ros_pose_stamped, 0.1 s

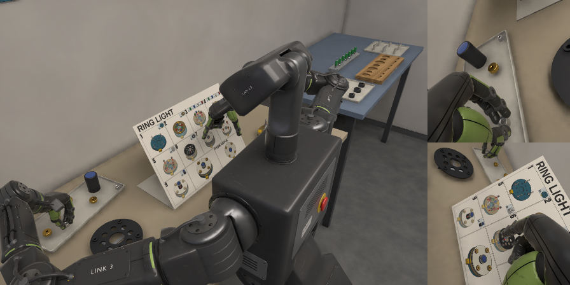R 329 -230 1040, 0 2 -100, 71 71 1, 72, tips 15 -12 123, 15 105 124, 7 44 75, -10 40 66, -21 39 60. L 575 236 889, 0 0 -100, -40 92 0, 6, tips 14 -36 125, 24 -57 126, 6 -57 125, -10 -41 59, -21 -40 54. Base. Camera -192 519 1614, 50 -67 -55, -81 -58 -2
right_pose: {position: {x: 0.3285, y: -0.2302, z: 1.0399}, orientation: {x: -0.383, y: -0.924, z: -0.007, w: 0.005}}
right_gripper: {position: 0.0715}
right_thumb: {thumb_x: 0.0153, thumb_y: -0.0119, thumb_z: 0.1230}
right_index: {index_x: 0.0149, index_y: 0.1054, index_z: 0.1236}
right_middle: {middle_x: 0.0066, middle_y: 0.0438, middle_z: 0.0749}
right_ring: {ring_x: -0.0103, ring_y: 0.0399, ring_z: 0.0665}
right_little: {little_x: -0.0213, little_y: 0.0387, little_z: 0.0595}
left_pose: {position: {x: 0.5749, y: 0.2356, z: 0.8894}, orientation: {x: -0.205, y: 0.979, z: -0.002, w: 0.001}}
left_gripper: {position: 0.0062}
left_thumb: {thumb_x: 0.0142, thumb_y: -0.0359, thumb_z: 0.1246}
left_index: {index_x: 0.0240, index_y: -0.0572, index_z: 0.1255}
left_middle: {middle_x: 0.0061, middle_y: -0.0570, middle_z: 0.1252}
left_ring: {ring_x: -0.0096, ring_y: -0.0410, ring_z: 0.0592}
left_little: {little_x: -0.0214, little_y: -0.0404, little_z: 0.0537}
base: {forward: 0.0000, left: 0.0000, turn_left: 0.000}

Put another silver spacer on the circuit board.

right_pose: {position: {x: 0.3282, y: -0.2300, z: 1.0401}, orientation: {x: -0.383, y: -0.924, z: -0.007, w: 0.004}}
right_gripper: {position: 0.0717}
right_thumb: {thumb_x: 0.0158, thumb_y: -0.0121, thumb_z: 0.1229}
right_index: {index_x: 0.0147, index_y: 0.1057, index_z: 0.1242}
right_middle: {middle_x: 0.0066, middle_y: 0.0437, middle_z: 0.0748}
right_ring: {ring_x: -0.0104, ring_y: 0.0399, ring_z: 0.0665}
right_little: {little_x: -0.0209, little_y: 0.0387, little_z: 0.0593}
left_pose: {position: {x: 0.5649, y: 0.2394, z: 0.9133}, orientation: {x: -0.205, y: 0.979, z: -0.002, w: 0.001}}
left_gripper: {position: 0.0000}
left_thumb: {thumb_x: 0.0153, thumb_y: -0.0414, thumb_z: 0.1233}
left_index: {index_x: 0.0232, index_y: -0.0539, index_z: 0.1244}
left_middle: {middle_x: 0.0059, middle_y: -0.0542, middle_z: 0.1241}
left_ring: {ring_x: -0.0097, ring_y: -0.0411, ring_z: 0.0590}
left_little: {little_x: -0.0211, little_y: -0.0405, little_z: 0.0538}
